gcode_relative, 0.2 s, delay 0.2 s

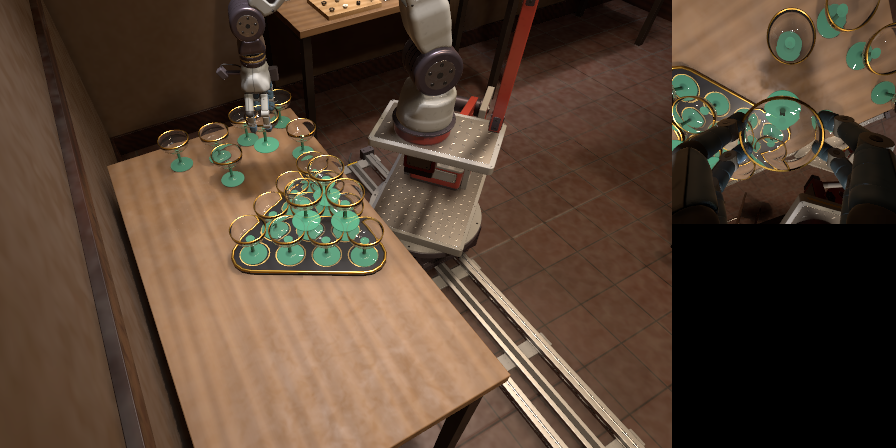R 543 -362 232, -1 0 -100, -91 -41 1, 73, tips 19 -46 147, 18 42 147, -18 40 147, -18 -45 147. Base. Camera 1377 217 927, -61 -28 -75, -39 92 -2

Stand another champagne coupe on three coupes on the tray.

G91 G1 X30.3 Y28.3 Z-1.1 A-0.1 B0.2 C-8.2 S57.6
